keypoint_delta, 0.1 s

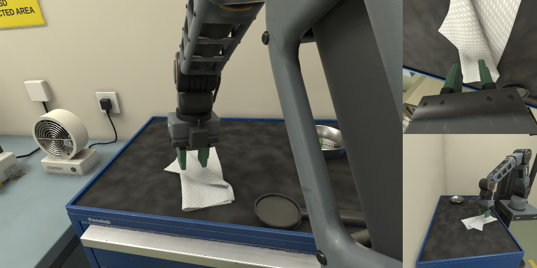R -42 285 430, -13 99 1, 95 12 28, 34. Camera 343, -4 46 89, 100 8 0

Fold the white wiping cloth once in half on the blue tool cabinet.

R478500515513503492508498506
